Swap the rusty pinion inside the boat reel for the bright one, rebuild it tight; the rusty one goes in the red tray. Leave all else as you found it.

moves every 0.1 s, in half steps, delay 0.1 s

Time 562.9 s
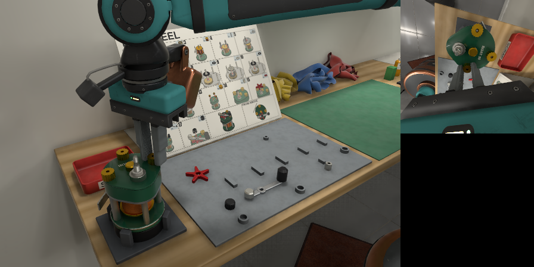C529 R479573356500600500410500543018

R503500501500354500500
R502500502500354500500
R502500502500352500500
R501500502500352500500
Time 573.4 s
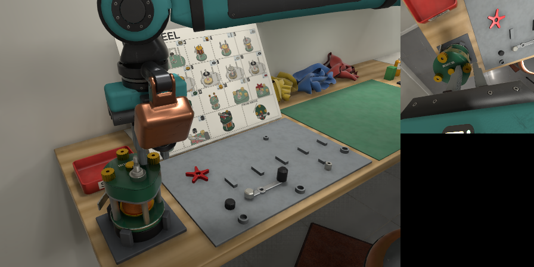C529 R479573357500600500595500532026

R502500500500646500500
R502500502500646502500
R502500502500646502500
R503500503501646502500
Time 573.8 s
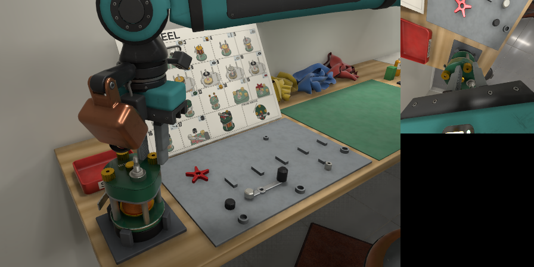C529 R479573356500600501588500452026

R504500502500648500500
R501500501500648500500
R502500501500646500500
R502500501500646500500
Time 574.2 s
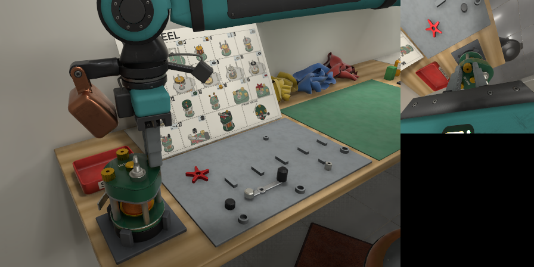C529 R480573356501600500513500401026

R504500500500646502500
R504500502500646502500
R502500501500646500500
R503500501500646500500
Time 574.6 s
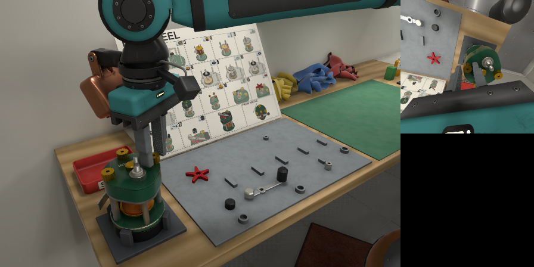C529 R480573356500600500444500417026

R501502502500646500500
R502500501500646500500
R502500501500646500500
R502500500500646500500
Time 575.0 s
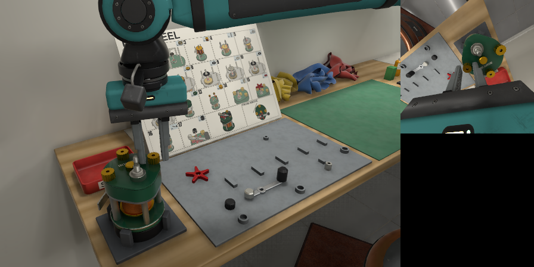C529 R479573356500600499401500486026

R504500500500646500500
R504500501500640500500
R503498501500602500500
hold
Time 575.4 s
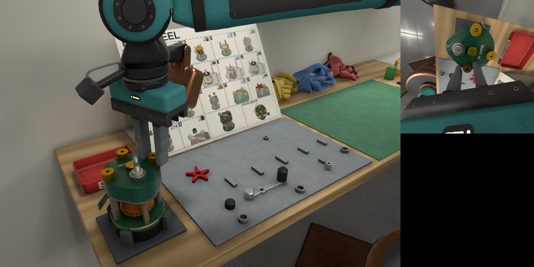C529 R479573356499600500421500562026

R501500501
hold
hold
hold
R503500500500500500488
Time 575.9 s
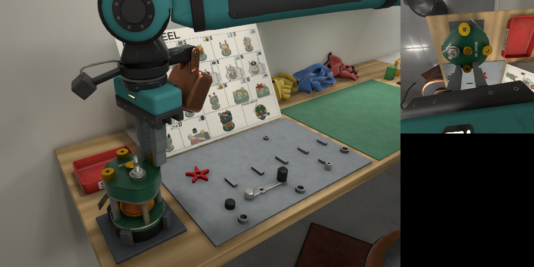C529 R479573356500600500432500573026

hold
hold
hold
R501500501500476500500
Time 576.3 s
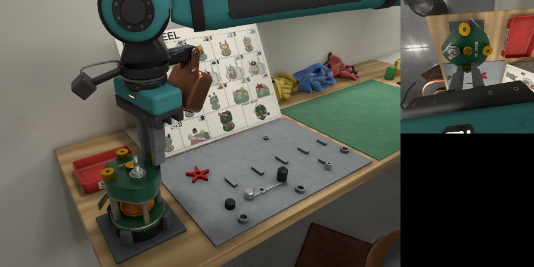C529 R479573356500600500432500573019

R501500501500432500495
R501498501500390500500
R503498500500366500500
R503498501500356500500
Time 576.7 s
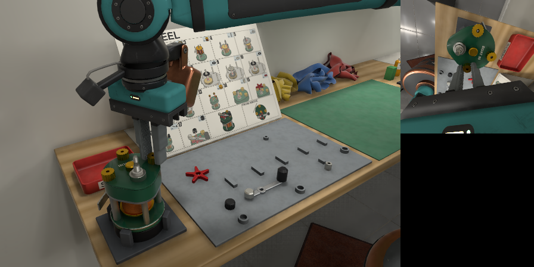C529 R479573356500600500405500533018

R503498501498354501500
R502500502498354500500
R502498502500354500500
R501500502500354500500
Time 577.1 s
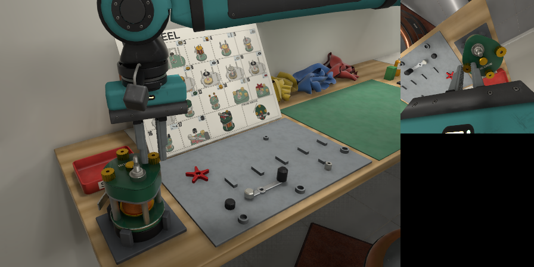C529 R479573356501600500408500462018

R504500502500354500500
R502500501500354500500
R501500502500354500500
R501500502500354500500
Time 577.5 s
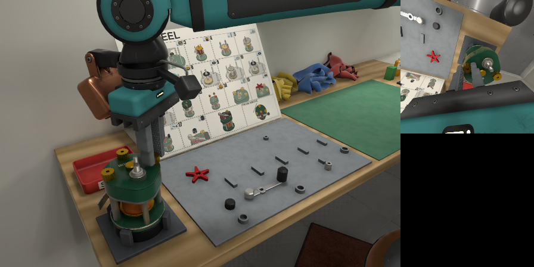C529 R480573356501600500476501403018

R500502502500354500500
R502500502500352500500
R502500502500352500500
R503500503500354500500
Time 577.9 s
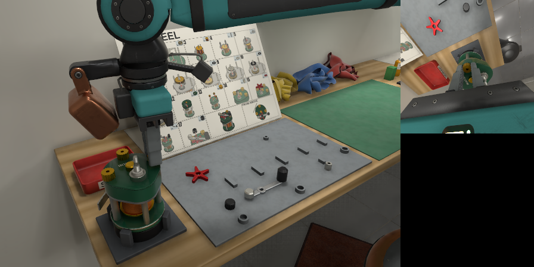C529 R480573356500600501556501417018

R503500502500354500500
R503500503500354500500
R503502501500354500500
R503502501500354500500
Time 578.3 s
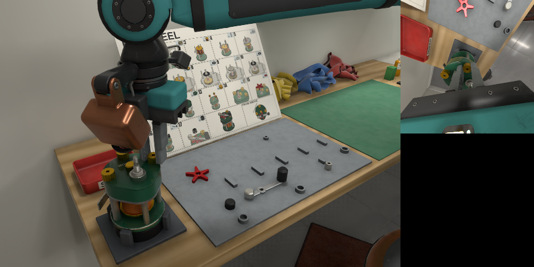C529 R480573356500600501597501475018

R502502502500354500500
R502502502500354500500
R501500502500354500500
R501500503500378500500
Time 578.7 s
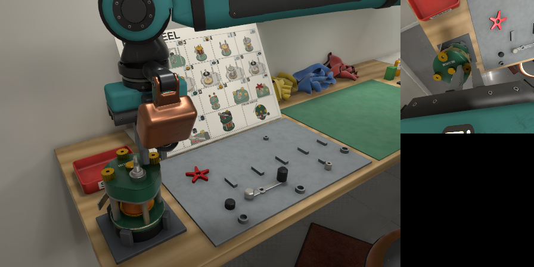C529 R479573356499600500584501554018

R500502503500422500500
hold
hold
hold
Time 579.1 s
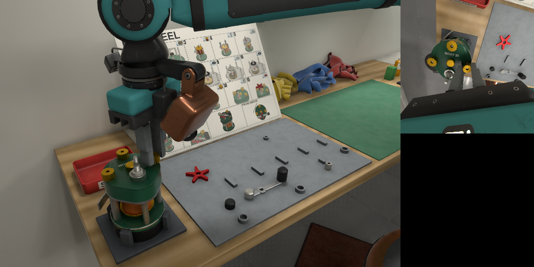C529 R479573356500600500553501585018

hold
R501502502501500502514
R501502502501500502507
hold
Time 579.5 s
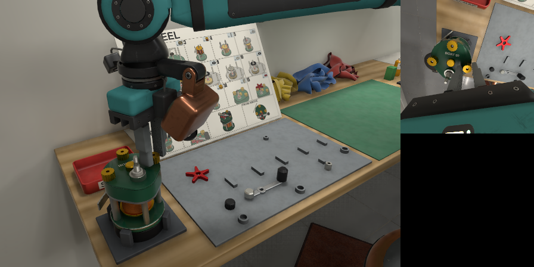C529 R479573357499600500552501586032

hold
R504498502500508500500
R504498502500546500500
R503500501500592500500
